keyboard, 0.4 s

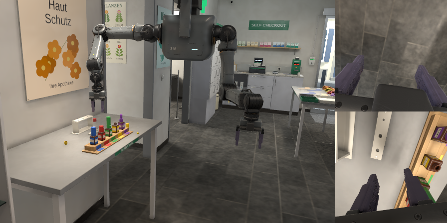R -432 420 1685, 0 100 1, 100 0 9, 46. L 399 448 1217, 0 100 0, -96 0 29, 94. Base. Camera 1473, 1 24 97, 100 -3 0

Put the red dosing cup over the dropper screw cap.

R> a31 f20 w86 q40
